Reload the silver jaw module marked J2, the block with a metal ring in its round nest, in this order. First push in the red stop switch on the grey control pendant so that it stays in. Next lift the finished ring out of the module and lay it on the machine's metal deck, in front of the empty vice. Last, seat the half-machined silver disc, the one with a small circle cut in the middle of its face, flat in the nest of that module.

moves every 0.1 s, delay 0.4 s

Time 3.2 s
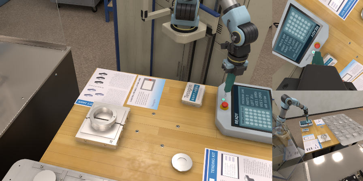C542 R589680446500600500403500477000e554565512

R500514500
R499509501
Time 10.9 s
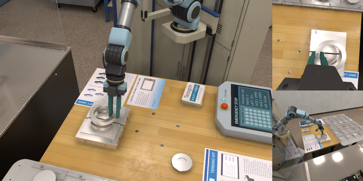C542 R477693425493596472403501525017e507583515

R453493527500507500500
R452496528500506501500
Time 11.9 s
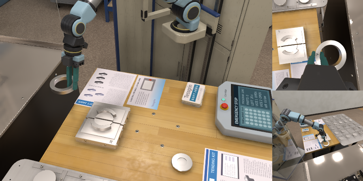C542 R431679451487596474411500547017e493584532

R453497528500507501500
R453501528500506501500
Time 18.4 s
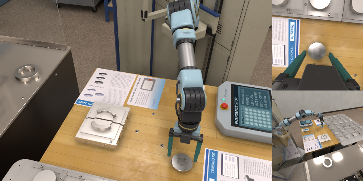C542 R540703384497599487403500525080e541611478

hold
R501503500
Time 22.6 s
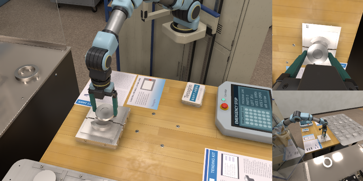C542 R468692429500600500403500525075e503597505

R495502502
R495501502
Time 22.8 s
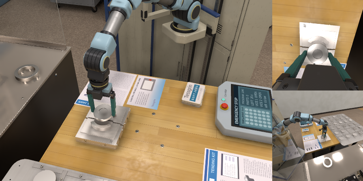C542 R466693429500600500403500525075e502598505

hold
hold
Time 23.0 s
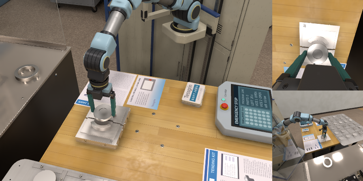C542 R466693429500600500403500525075e502598505

hold
hold
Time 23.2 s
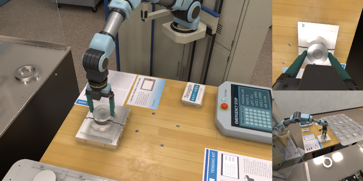C542 R465694429500600500403500525075e502598505

R501499501
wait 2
R500498500
hold
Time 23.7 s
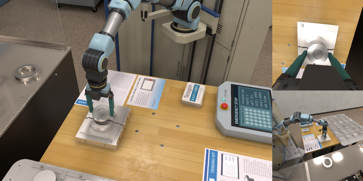C542 R465694430500600500403500525075e501599505

R501499500
R503501499
R505503498
R504504498
R501504498
R500504498
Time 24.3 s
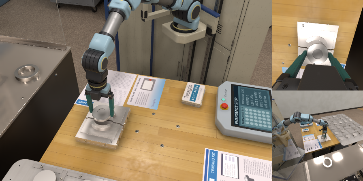C542 R465694429500600500403500525075e501599505

R500503498
R500503498499500500500
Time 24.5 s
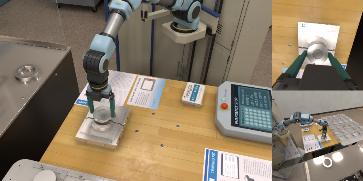C542 R466695429500600500403500525075e502599505

R500503499498500500500
R499503500496500501500
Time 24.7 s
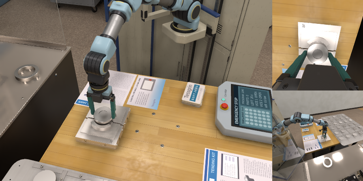C542 R466696428500600500403500525075e502600504

R499503500493500502500
R499503500492500502500
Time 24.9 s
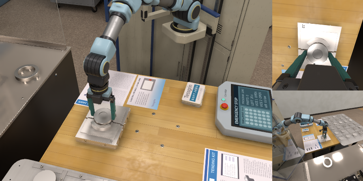C542 R466697428500600500403500525075e502601504

R499502500493500502500
R499501501495501502500
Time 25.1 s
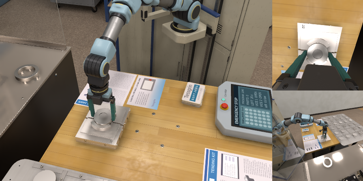C542 R466698428500600499403500525075e501601504

hold
R499499501499500500500
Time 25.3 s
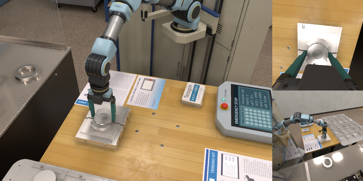C542 R466699428499600494403500524075e501598506

hold
hold
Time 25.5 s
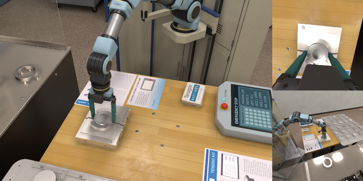C542 R466700428497599489403500524075e501596508

R500500501500500501514
hold
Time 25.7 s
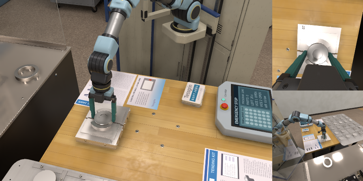C542 R466700428497599487403500525075e501595509

hold
hold
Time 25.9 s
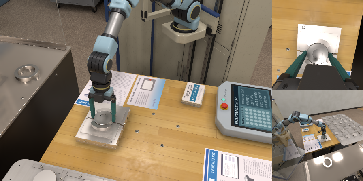C542 R466700428497599487403501525075e500595509

R500498500
R500491500
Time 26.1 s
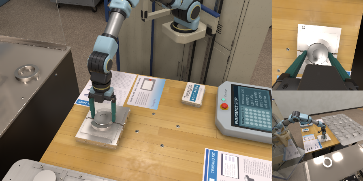C542 R466700428497599487403500525076e500595509

R501483501
R501471503
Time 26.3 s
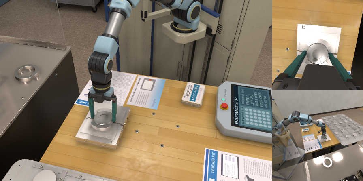C542 R466700428496599487403500525080e501595509

R501463506
R503458511
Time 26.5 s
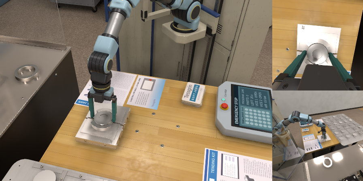C542 R466700428496599487403500525080e501595509

R505458515
R505460517
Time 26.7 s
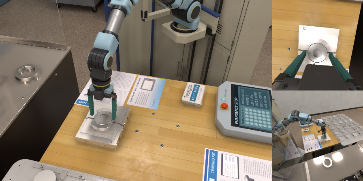C542 R466696428496599487403500525080e501593510

R504466516
R504475512e503486515
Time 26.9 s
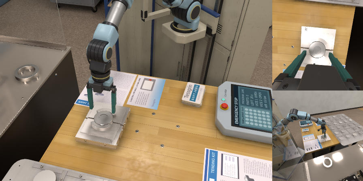C542 R466687429496599487403500525080e503589512

R503484508e501492510
R501492505
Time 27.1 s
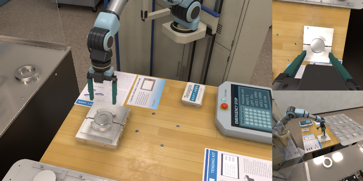C542 R467678433496599486403500525080e505583516

hold
hold
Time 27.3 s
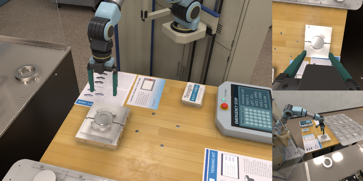C542 R468671436496599486403499525080e507579520

hold
hold
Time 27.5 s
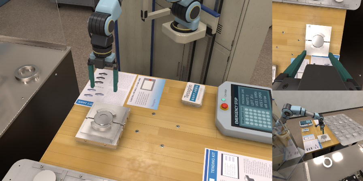C542 R468668437496599487403500525080e508577523

hold
hold
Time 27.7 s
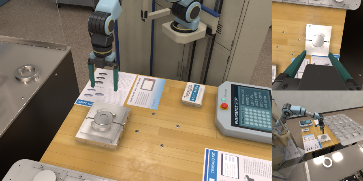C542 R468668437496599487403500525080e508576523

hold
hold
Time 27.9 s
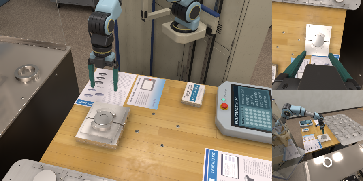C542 R468668437496599487403500525080e508576523

hold
hold
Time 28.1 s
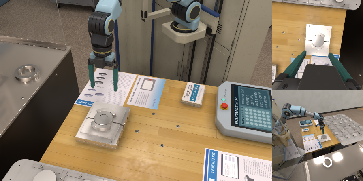C542 R468668437496599487403500525080e508576523

hold
hold
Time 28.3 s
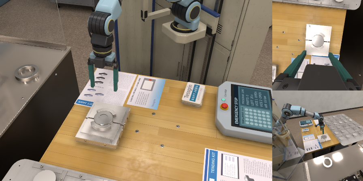C542 R468668437496599487403500525080e508576523

done
